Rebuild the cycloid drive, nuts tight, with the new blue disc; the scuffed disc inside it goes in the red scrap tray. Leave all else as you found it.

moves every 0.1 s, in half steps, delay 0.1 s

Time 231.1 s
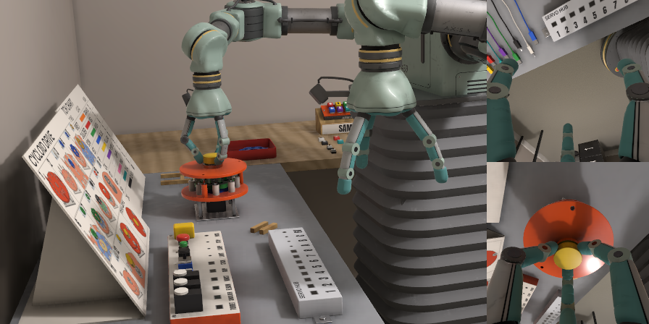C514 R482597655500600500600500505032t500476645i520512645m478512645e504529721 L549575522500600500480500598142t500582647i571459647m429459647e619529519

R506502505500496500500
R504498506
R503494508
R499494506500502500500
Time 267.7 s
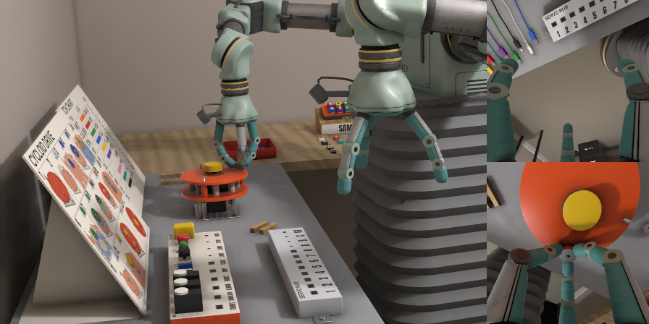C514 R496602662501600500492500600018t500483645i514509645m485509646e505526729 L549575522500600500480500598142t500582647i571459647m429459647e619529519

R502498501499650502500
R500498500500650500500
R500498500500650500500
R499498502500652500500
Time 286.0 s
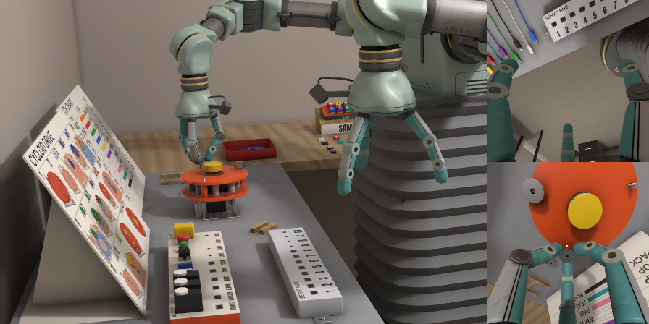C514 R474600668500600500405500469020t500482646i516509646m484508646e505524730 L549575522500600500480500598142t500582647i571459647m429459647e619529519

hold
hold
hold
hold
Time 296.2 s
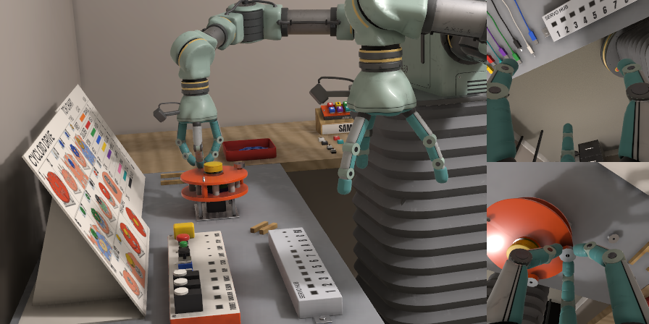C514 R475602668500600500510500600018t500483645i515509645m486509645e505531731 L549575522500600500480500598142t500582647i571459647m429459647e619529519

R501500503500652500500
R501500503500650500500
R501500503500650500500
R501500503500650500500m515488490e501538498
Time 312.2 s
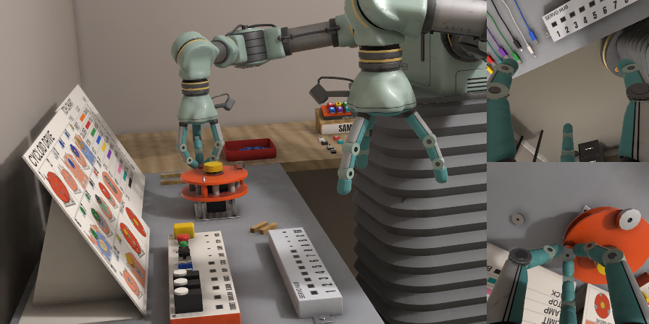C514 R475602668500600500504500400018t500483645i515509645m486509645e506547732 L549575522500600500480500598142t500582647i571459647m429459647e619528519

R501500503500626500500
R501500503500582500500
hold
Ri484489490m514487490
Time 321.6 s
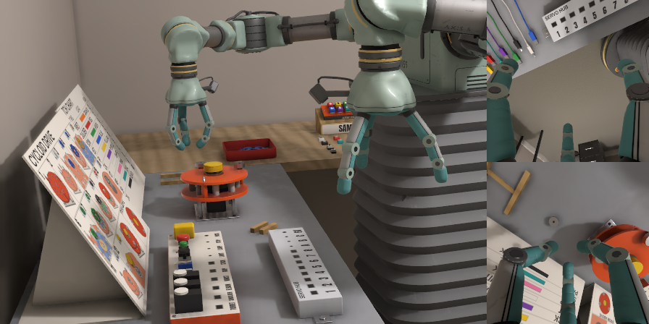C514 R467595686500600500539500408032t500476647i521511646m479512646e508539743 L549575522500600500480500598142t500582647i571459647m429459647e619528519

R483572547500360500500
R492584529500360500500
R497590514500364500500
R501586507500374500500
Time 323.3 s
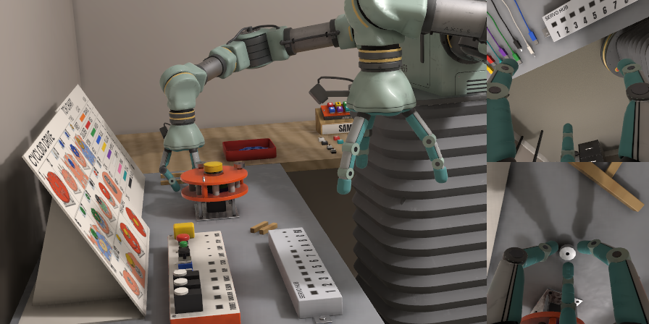C514 R464623694500600500600500509033t500475647i521512646m479512646e510549747 L549575522500600500480500598142t500582647i571459647m429459647e619529519

hold
hold
hold
Rt500506500i496498500m504497500
hold
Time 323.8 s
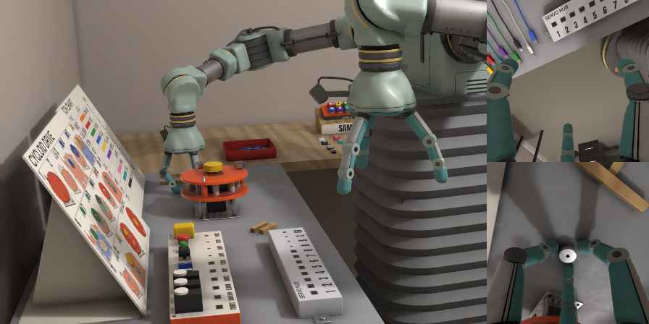C514 R464624694500600500600500509032t500476647i521512646m479512647e510549746 L549575522500600500480500598142t500582647i571459647m429459647e619529519

Rt500506500i496498500m504497500
Rt500504500i496498500m504498500
Rt500503499i496498499m504498499
Rt500507497i492496496m508495496
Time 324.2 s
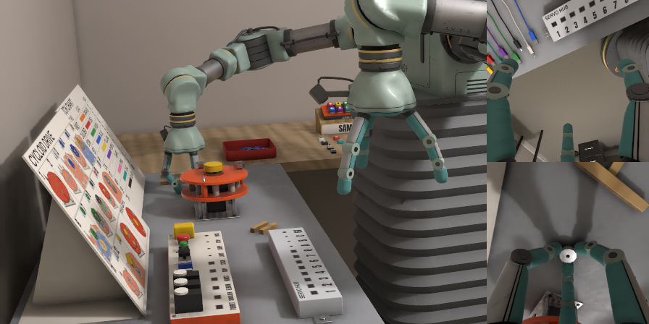C514 R464624694500600500600500509022t500482647i517510647m483510647e510549746 L549575522500600500480500598142t500582647i571459647m429459647e619529519

Rt500510495i488493493m512493493
hold
R501494503i490494495
R501488503
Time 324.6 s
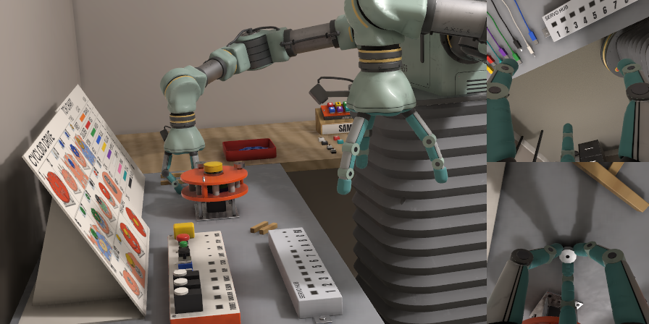C514 R464624694500600500600500509019t500483646i515509646m485509646e510550746 L549575522500600500480500598142t500582647i571459647m429459647e619529519

R501480503
R502474501
R502474501
hold
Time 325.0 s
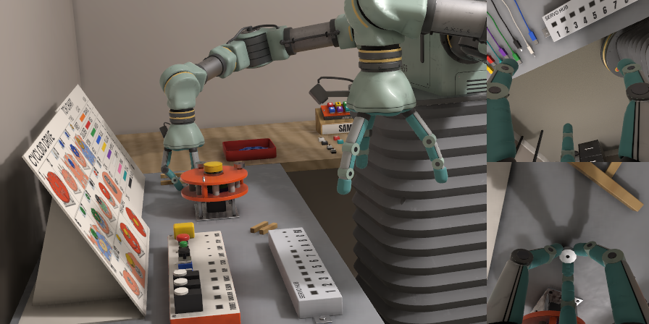C514 R464621694500600500600500509019t500483646i515509646m485509646e510548747 L549575522500600500480500598142t500582647i571459647m429459647e619529519

hold
hold
hold
R502462501500456500500
R502428501500414500500
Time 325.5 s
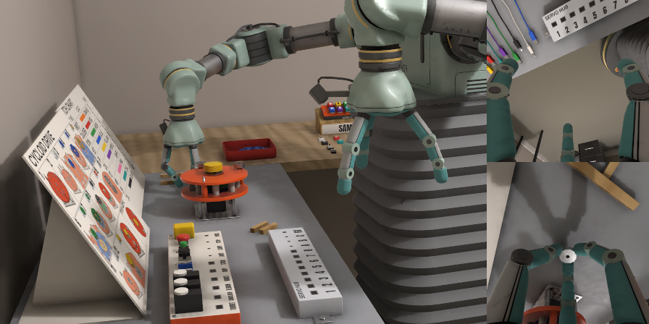C514 R464620694500600500600500509019t500483646i515509646m485509646e510547747 L549575522500600500480500598142t500582647i571459647m429459647e619529519

R502398501500380500500
R504392497500368500500
R507396481500364500500
R514406460500362500500
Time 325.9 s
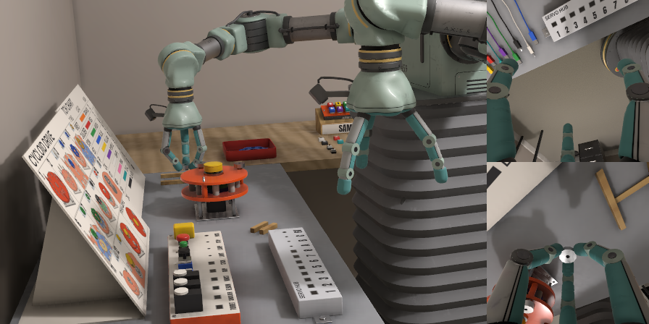C514 R464607694500600500581500559019t500483646i515509646m485509646e509537748 L549575522500600500480500598142t500582647i571459647m429459647e619529519

R519430436501360498500
R523452415501360498500
R527476404501362498500m510493495
R528488397500362500500
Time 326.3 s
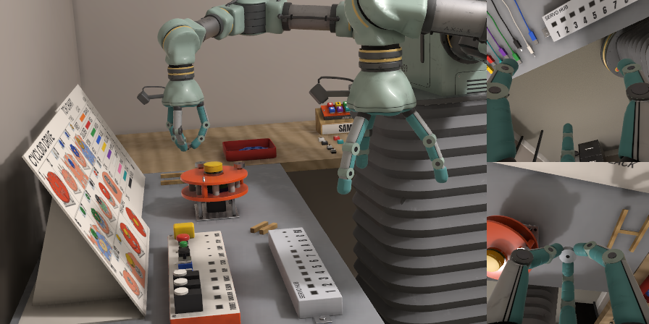C514 R466595685500600500517500599019t500483646i515509646m485509646e508527742 L549575522500600500480500598142t500582647i571459647m429459647e619529519

R529494396498362499500
R527496395498360499500
R529498396498362499500
R528498393497362501500
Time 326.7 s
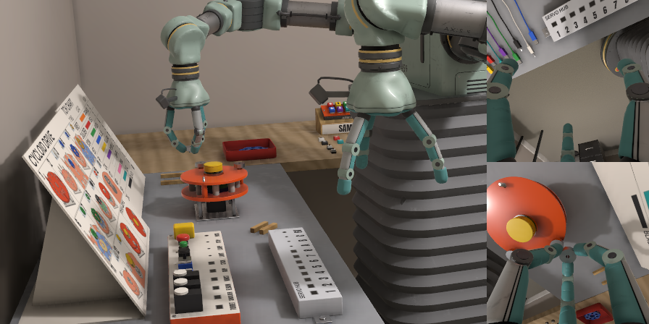C514 R470594668501600500444500583019t500483646i515509646m485509646e505523729 L549575522500600500480500598142t500582647i571459647m429459647e619529519

R529498394497362501500
R529500396499362502500
R527506404499368502500
R523514415500382500500
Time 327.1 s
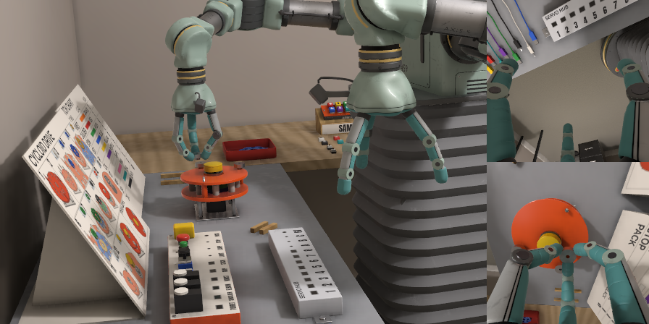C514 R475594651500600500402500521019t500483646i515509646m485509646e505522714 L549575522500600500480500598142t500582647i571459647m429459647e619529519

R517520444500416500500
R510524471
R505518491
hold
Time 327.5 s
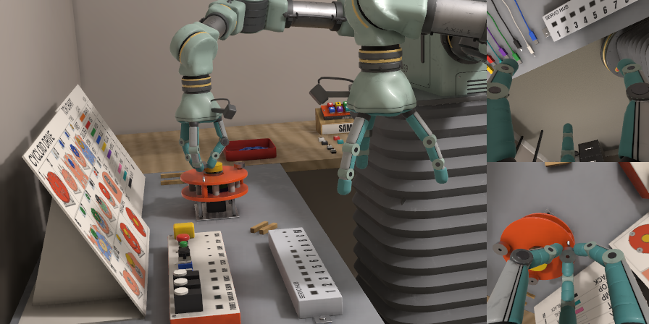C514 R477597639500600500405500469019t500483646i515509646m485509646e505523703 L549575521500600500480500598142t500582647i571459647m429459647e619529519

hold
hold
hold
R504502502
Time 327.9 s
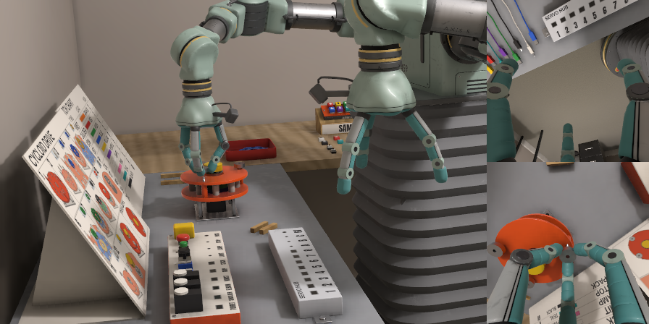C514 R477598639500600500406500466019t500483646i515509646m485509646e505524702 L549575522500600500480500598142t500582647i571459647m429459647e619529519

R503506504
R503510504
R503512504
hold
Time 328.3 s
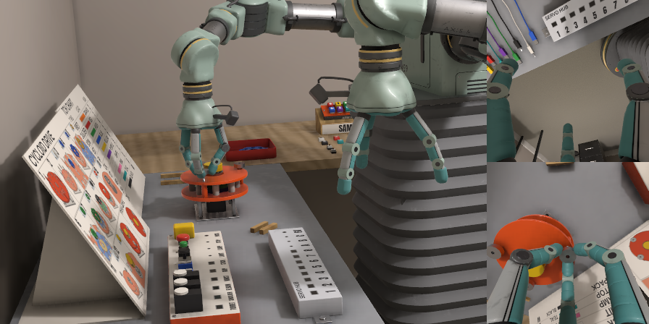C514 R478600639500600500406500467019t500483646i515509646m485509646e505525702 L549575522500600500480500598142t500582647i571459647m429459647e619529519

hold
Ri491493495m510493494
hold
hold
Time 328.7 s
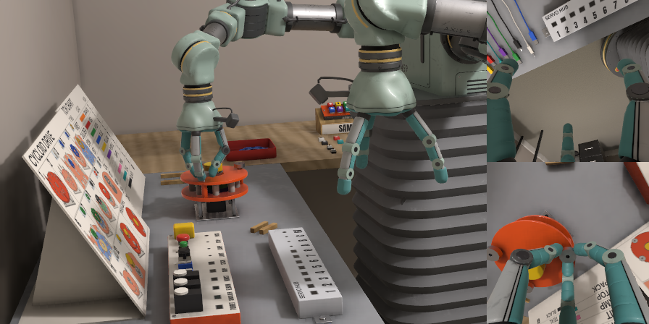C514 R478601639500600500406500467019t500483646i516509646m485509646e505525702 L549575522500600500480500598142t500582647i571459647m429459647e619529519

R501502503
R501506503
hold
hold
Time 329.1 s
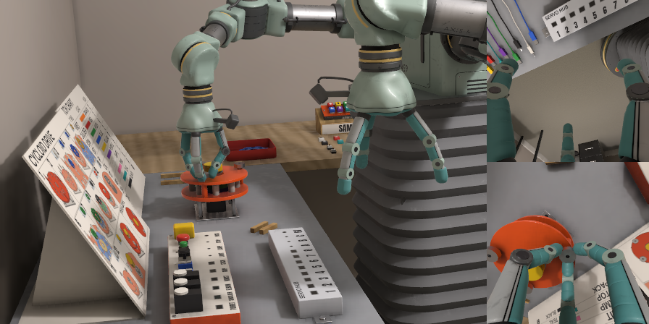C514 R478602639500600500406500467019t500483646i516508646m485509646e505526702 L549575522500600500480500598142t500582647i571459647m429459647e619529519

R504500502
hold
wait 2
R503500504500546500500
R501500503500596500500e499518497
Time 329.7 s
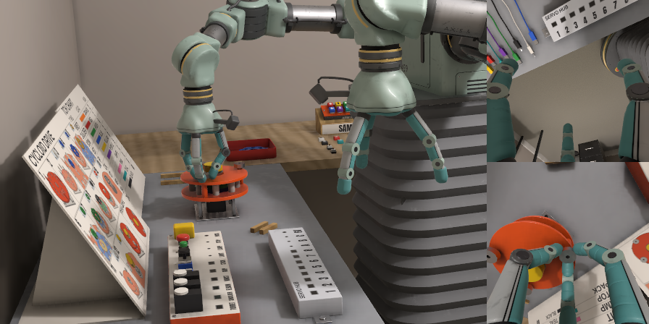C514 R478602639500600500406500467019t500483646i516508646m485509646e505526702 L549575522500600500480500598142t500582647i571459647m429459647e619529519

R501500503500634500500
R501500503500652500500
R503498504500656500500i490495496m509492495
R503500504500658500500
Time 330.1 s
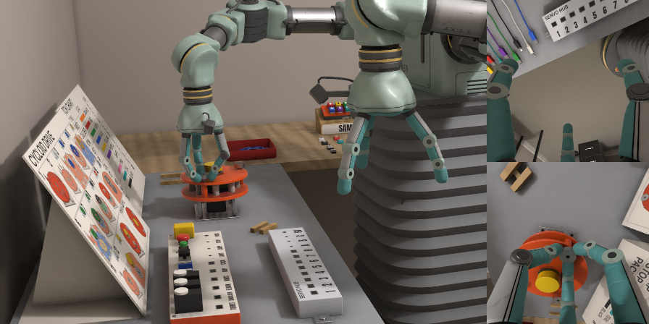C514 R478602639500600500406500535019t500483646i516508646m485509646e505528703 L549575522500600500480500598142t500582647i571459647m429459647e619529519

R503500504500658500500
R503500504500658500500e498524499
R503500504500658500500
R503500504500658500500
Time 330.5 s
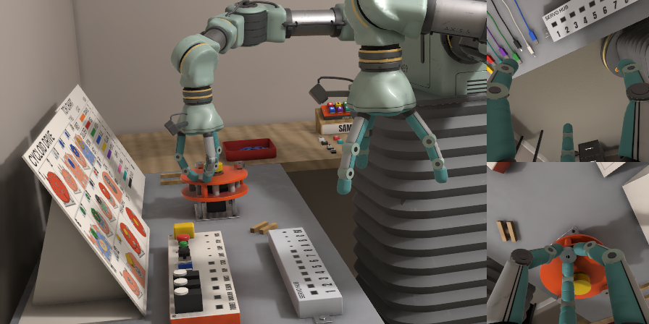C514 R478602639501600500467500594019t500483646i516509646m485509646e505530703 L549575522500600500480500598142t500582647i571459647m429459647e619529519

R504500502500658500500
R504498502500658500500e499528497
R502500501500658500500
R504500502500658500500
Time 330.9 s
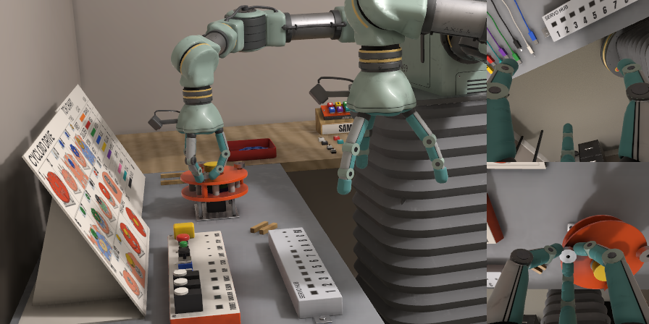C514 R478602639500600500551500586019t500483646i516509646m485509646e504534704 L549575522500600500480500598142t500582647i571459647m429459647e619529519

R504498502500658500500i489495495m509491495
R504500502500658500500
R504500502500658500500e503534495
R502500501500658500500
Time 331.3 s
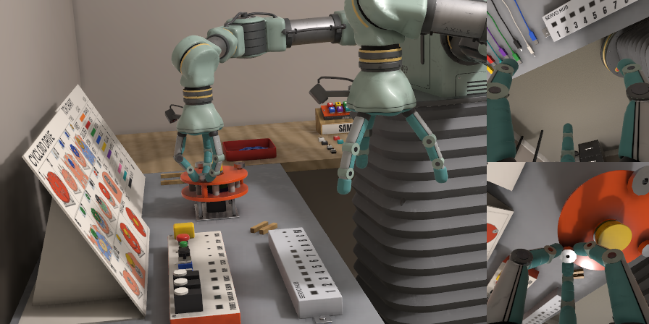C514 R478602639500600500599500517019t500483646i516509646m485509646e504538705 L549575522500600500480500598142t500582647i571459647m429459647e618530519

R502500501500658500500
R502500501500658500500
R502500501500656500500
R502500501500656500500
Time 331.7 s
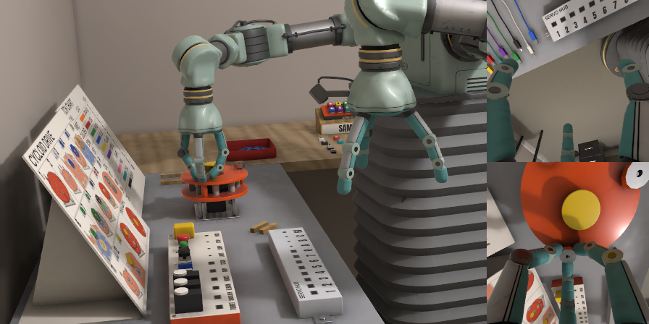C514 R478602639500600500576500435019t500483646i516509646m485508646e505543705 L549575522500600500480500598142t500582647i571459647m429459647e619529519

R501498503500658500500
R501500503500658500500
R501498503500658500500e506538488
R501500503500650500500
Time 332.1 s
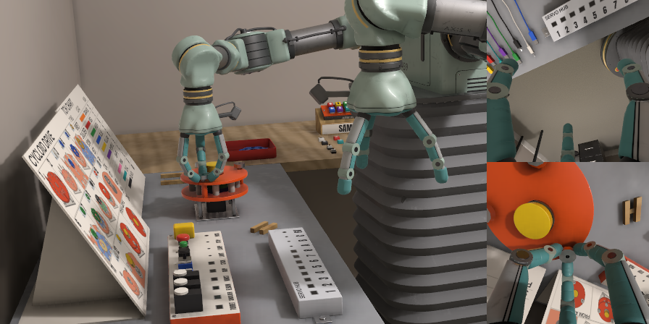C514 R478602639500600500500500400019t500483646i515509646m485508646e505547704 L549575522500600500480500598142t500582647i571459647m429459647e619529519

R501500503500610500500
hold
R501498503499526502500
Ri491494495m509493495
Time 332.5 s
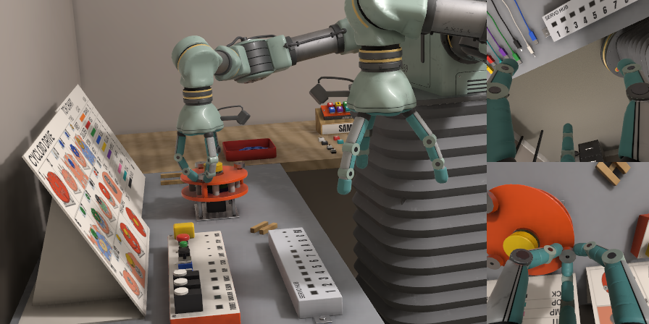C514 R478602639500600500446500416019t500483646i515509646m484508646e506552703 L549575522500600500480500598142t500582647i571459647m429459647e619529519

hold
R501500503500500500500
R501496503t500505498i495497498m505496498
R501492503t500501500i500501500m500500501
R501488503500474500500t500498500i501501500m499501500
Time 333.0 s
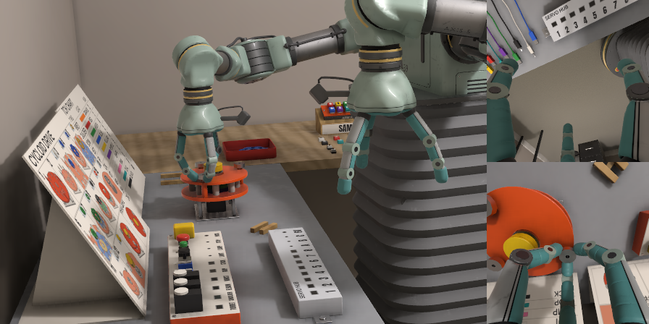C514 R478602639500600500444500417020t500482646i516509646m484508646e506552703 L549575522500600500480500598142t500582647i571459647m429459647e619529519

R501490503500428500500t500497500i502502500m498501500
R501492503500386500500t500496499i503502499m497502499
R503494504500360500500i503501500
R503496504500350500500t500498500i502501500
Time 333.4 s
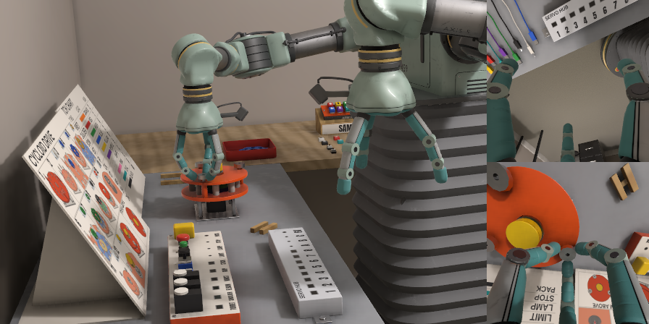C514 R477601639500600500481500402026t500479646i518511646m482510646e505549704 L549575522500600500480500598142t500582647i571459647m429459647e619529519

R503496504500348500500t500498500m498501500
R502496501498346499500i501501501
R502496501498346499500m499501501e498478495
R502496501500346500500
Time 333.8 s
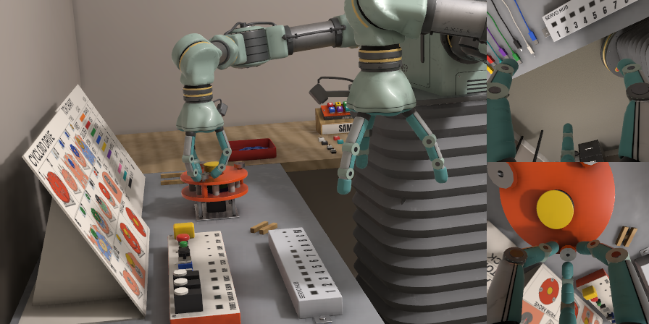C514 R477601639500600500560500420031t500476646i520511646m480511646e505544705 L549575522500600500480500598142t500582647i571459647m429459647e619529519

R503496504500346500500i501500500
R503496504500344500500
R503496504500344500500
R502498501500344500500
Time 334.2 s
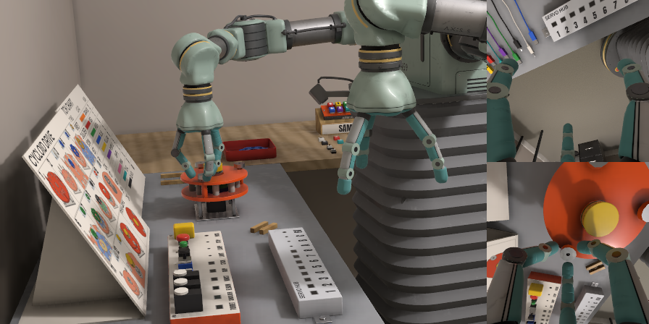C514 R478601639500600500600500493032t500476646i521512647m479512647e504539705 L549575522500600500480500598142t500582647i571459647m429459647e619529519

R502496501500346500500
R502498501500346500500
R501496503498346499500
R503498504498344499500
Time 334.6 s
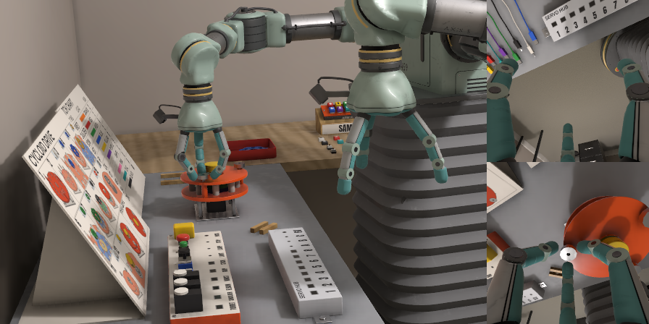C514 R477601639500600500571500571032t500476646i521512647m479512647e504535704 L549575522500600500480500598142t500582647i571459647m429459647e619529519

R503496504500344500500e502484492
R503496504500344500500
R503496504500346500500
R501496503500346500500
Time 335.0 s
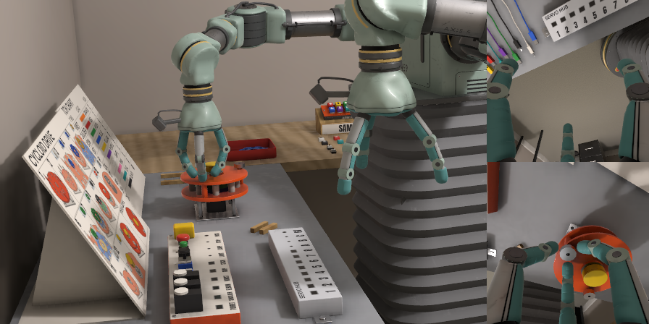C514 R478601639500600500492500600032t500476646i521512647m479512647e504531704 L549575522500600500480500598142t500582647i571459647m429459647e619529519

R501496503500346500500
R501496503500344500500
R501496503498346499500
R503498504500346500500
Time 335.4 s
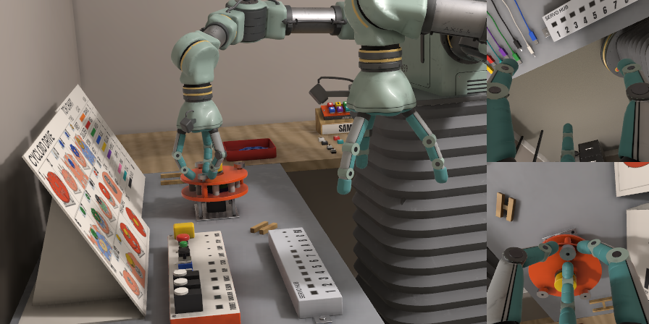C514 R477600639500600500420500560032t500476646i521512647m479512647e505528703 L549575522500600500480500598142t500582647i571459647m429459647e619529519

R501498503500346500500
R504498502500370500500
R502496501500416500500
R504498502500458500500
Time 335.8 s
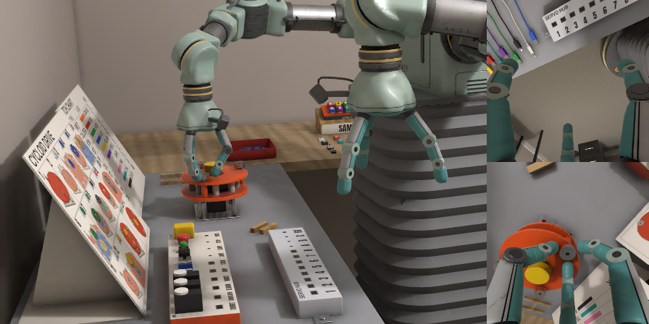C514 R477601639500600500401500485032t500476646i521512647m479512647e505526703 L549575522500600500480500598142t500582647i571459647m429459647e619529519

hold
hold
hold
R501496503
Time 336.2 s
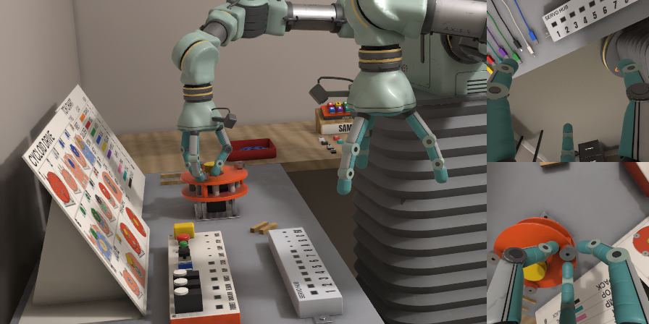C514 R477601639500600500404500474032t500476646i521512647m479512647e505525702 L549575522500600500480500598142t500582647i571459647m429459647e619529519

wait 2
R503498504t500503501i496498500m504498500
R503500504t500504501m505497500
R503502504t500504500i496498500
R501504503500504500500t500505500i495498500m504498500
R502504501500518500500t500505498i494497497m506497497e500516496
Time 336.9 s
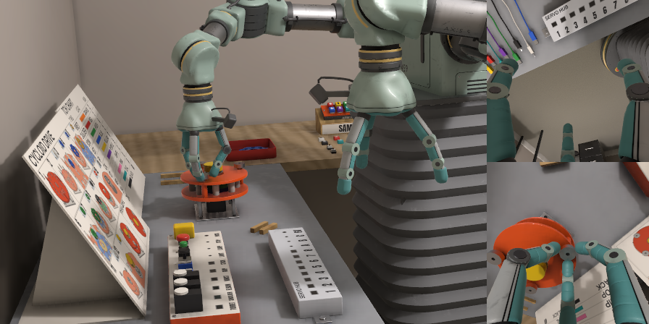C514 R477601639500600500404500474024t500480647i518510647m483510647e505525702 L549575522500600500480500598142t500582647i571459647m429459647e619529519

R502504501500538500500t500510496i488493494m512493494
R503504504500576500500t500515492i482489488m519489488
R503502504500610500500t500510495i487493493m513492492
R503500504500634500500t500511495i485492493m514490492
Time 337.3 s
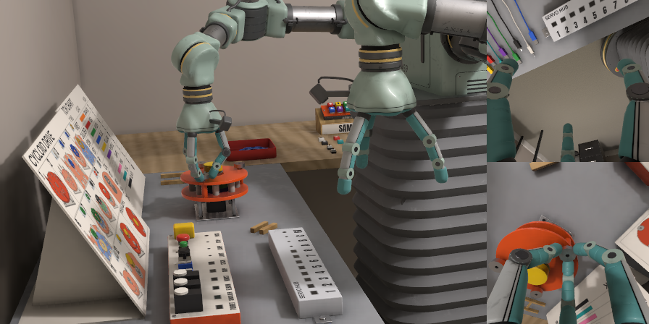C514 R477602639500600500400500492019t500483646i515508646m486509646e505527702 L549575522500600500480500598142t500582647i571459647m429459647e619529519

R504500502500646500500t500513494i484492491m515489491
R502500501500650500500t500514493i482490490m516487490
R502500501499652502500m516487489
R502500501499652502500e499526502
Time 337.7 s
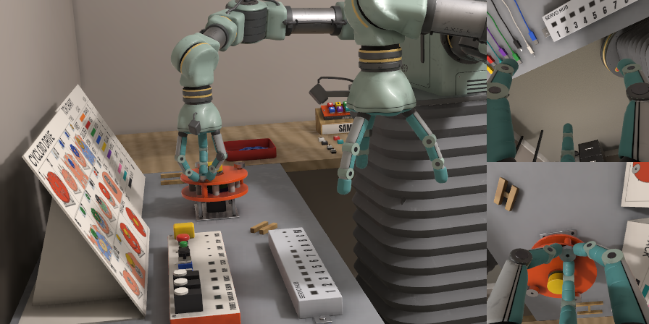C514 R477602639500600501422500562018t500483646i515508645m486509645e505529703 L549575522500600500480500598142t500582647i571459647m429459647e619529519

R502500501499652502500
R502500501500652500500
R502500501500652500500
R502500501500652500500
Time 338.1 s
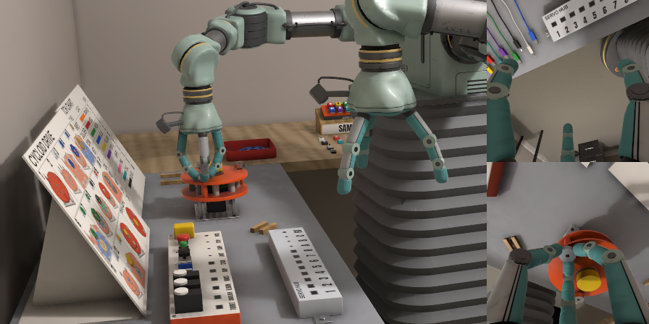C514 R478602639500600500494500600018t500483646i515509645m486509645e504532704 L549575522500600500480500598142t500582647i571459647m429459647e619529519

R502500501499652502500
R502500501499652502500
R502500501499652502500
R501500503500652500500e501532494
